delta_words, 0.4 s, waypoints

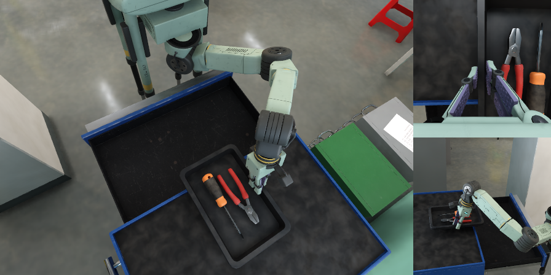R 195 683 167, 10 96 -26, -86 -4 -51, 16. Camera 1710, 5 91 41, 100 -6 0

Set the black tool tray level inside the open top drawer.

R left 144 up 2 away 81 cw 1 tipleft 1 close 16
